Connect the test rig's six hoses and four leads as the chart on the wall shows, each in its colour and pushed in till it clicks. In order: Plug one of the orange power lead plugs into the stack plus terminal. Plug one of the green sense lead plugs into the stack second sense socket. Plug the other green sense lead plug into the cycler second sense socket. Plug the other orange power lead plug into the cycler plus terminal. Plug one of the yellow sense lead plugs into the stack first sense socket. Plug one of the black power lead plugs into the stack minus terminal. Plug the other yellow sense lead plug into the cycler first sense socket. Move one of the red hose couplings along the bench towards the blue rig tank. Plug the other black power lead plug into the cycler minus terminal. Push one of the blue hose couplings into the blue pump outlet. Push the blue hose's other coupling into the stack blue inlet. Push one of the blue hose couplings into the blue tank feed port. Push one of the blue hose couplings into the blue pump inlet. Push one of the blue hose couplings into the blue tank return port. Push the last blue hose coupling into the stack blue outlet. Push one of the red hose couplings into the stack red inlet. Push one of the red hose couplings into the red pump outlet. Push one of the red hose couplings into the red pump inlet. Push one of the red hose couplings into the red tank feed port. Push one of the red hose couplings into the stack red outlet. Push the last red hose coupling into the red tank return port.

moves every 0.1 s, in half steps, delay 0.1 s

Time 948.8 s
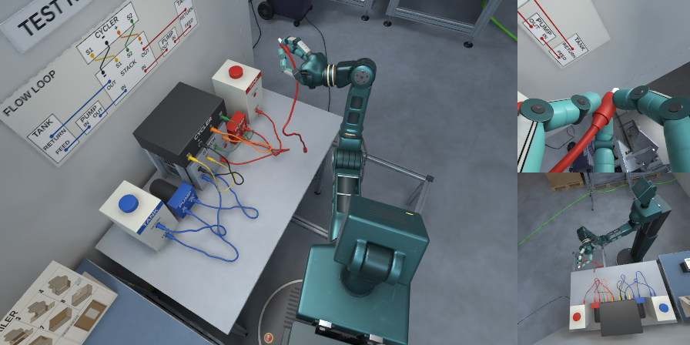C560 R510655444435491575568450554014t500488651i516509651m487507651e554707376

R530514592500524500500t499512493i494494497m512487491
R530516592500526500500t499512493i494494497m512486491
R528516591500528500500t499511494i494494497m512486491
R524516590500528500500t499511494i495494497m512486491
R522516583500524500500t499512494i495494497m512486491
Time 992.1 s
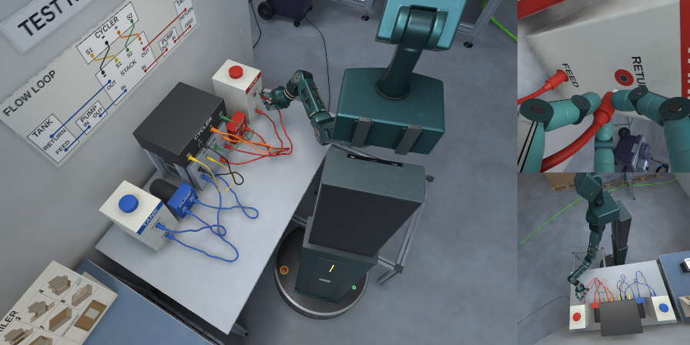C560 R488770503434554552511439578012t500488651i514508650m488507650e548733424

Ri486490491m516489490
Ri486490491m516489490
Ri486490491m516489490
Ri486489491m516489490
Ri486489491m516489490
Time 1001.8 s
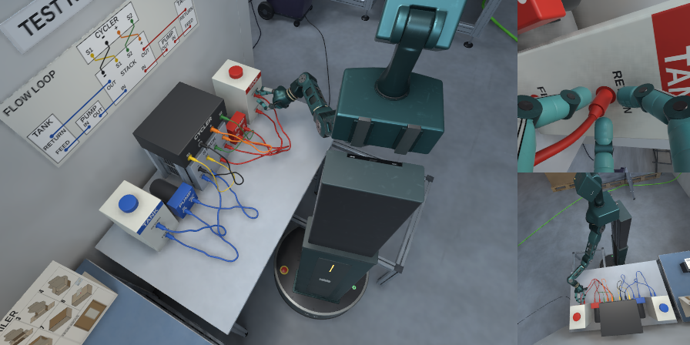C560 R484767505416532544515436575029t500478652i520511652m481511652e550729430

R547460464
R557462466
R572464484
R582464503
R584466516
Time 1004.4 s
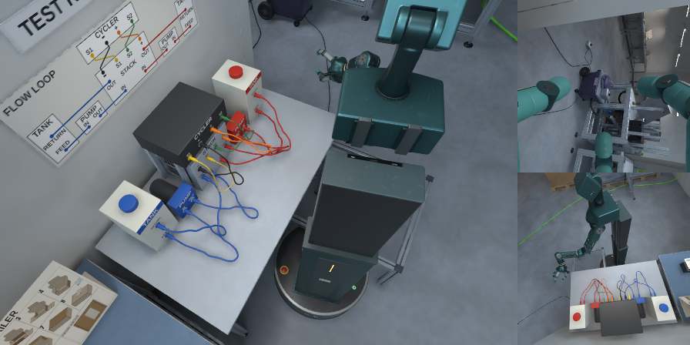C560 R554734521456530585544425549070t500456652i538522653m463522652e574734424

R520492510
hold
hold
hold
hold
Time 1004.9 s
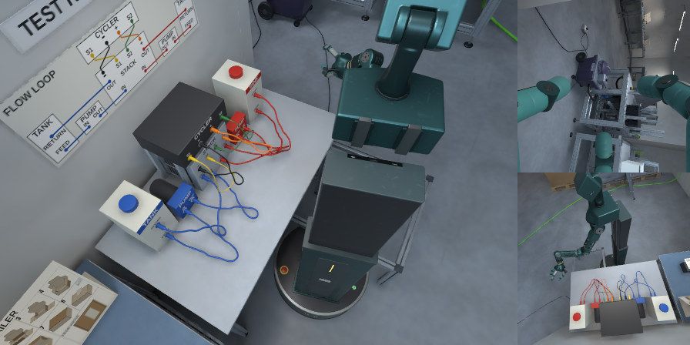C560 R559732523462529588546423545070t500456652i538522653m463522652e575733424

hold
hold
hold
hold
hold
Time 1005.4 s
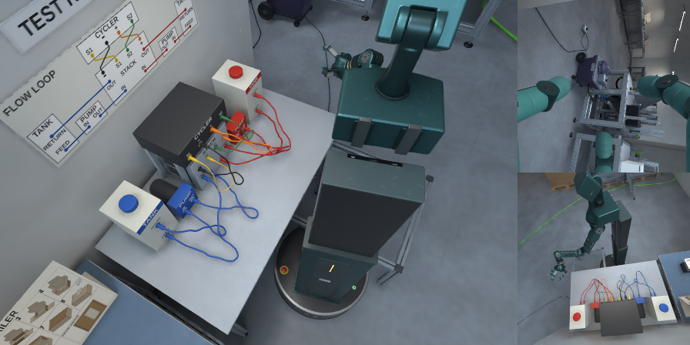C560 R559732523462529588546423545070t500456652i538522653m463522652e575733424

done
